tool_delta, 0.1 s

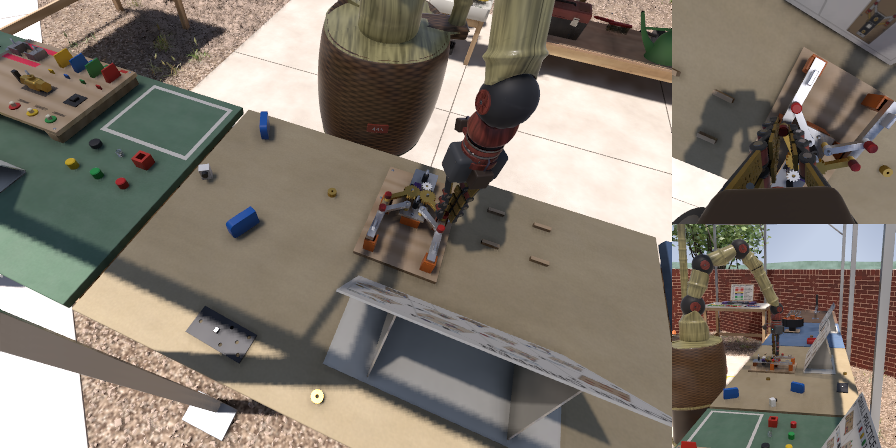R 260 572 418, 0 100 0, -99 0 -13, 13. Base. Camera 1501, 3 83 55, 100 -4 0

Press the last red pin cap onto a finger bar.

R501500498500500500487 B500500500
